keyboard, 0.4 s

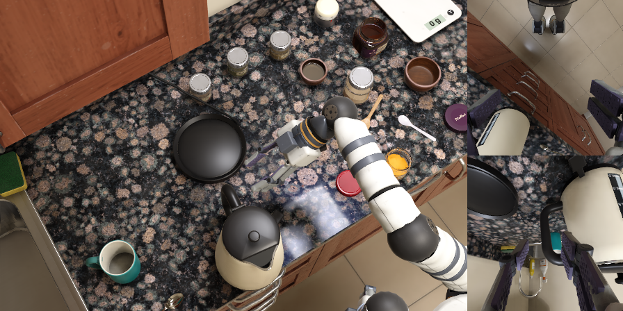R 48 1256 488, -67 69 -27, 34 -3 -94, 50. L 234 1230 153, 0 100 0, -23 0 -97, 120. Camera 1434, 0 92 39, 100 0 0

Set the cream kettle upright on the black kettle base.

R> a13 f7 s4 q3 j4
